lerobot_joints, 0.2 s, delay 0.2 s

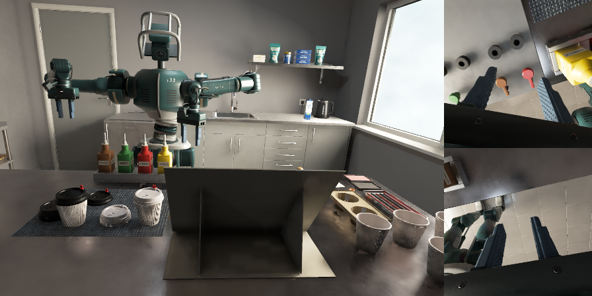R joints 115 95 -94 131 -77 107 38, 279 -379 262, 0 0 -100, 1 -100 0, 36. L joints 105 45 -103 110 99 -84 29, 430 180 200, 0 0 -100, -55 -84 0, 58. Torso joints 507. Base. Camera 1460 233 467, -96 7 -27, 6 100 5
{"right_j1.pos": 115.1, "right_j2.pos": 95.4, "right_j3.pos": -93.9, "right_j4.pos": 131.4, "right_j5.pos": -77.3, "right_j6.pos": 107.4, "right_j7.pos": 37.6, "right_grip.pos": 32, "left_j1.pos": 104.8, "left_j2.pos": 45.4, "left_j3.pos": -103.5, "left_j4.pos": 109.7, "left_j5.pos": 98.9, "left_j6.pos": -83.8, "left_j7.pos": 29.2, "left_grip.pos": 52, "t1.pos": 507.4, "forward.pos": 0.0, "left.pos": 0.0, "turn_left.pos": 0.0}

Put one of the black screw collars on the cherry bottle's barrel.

{"right_j1.pos": 115.2, "right_j2.pos": 95.3, "right_j3.pos": -93.7, "right_j4.pos": 131.3, "right_j5.pos": -77.1, "right_j6.pos": 107.6, "right_j7.pos": 37.7, "right_grip.pos": 32, "left_j1.pos": 97.4, "left_j2.pos": 49.9, "left_j3.pos": -110.8, "left_j4.pos": 107.2, "left_j5.pos": 90.2, "left_j6.pos": -74.3, "left_j7.pos": 14.7, "left_grip.pos": 52, "t1.pos": 506.1, "forward.pos": 0.0, "left.pos": -0.2, "turn_left.pos": 0.0}
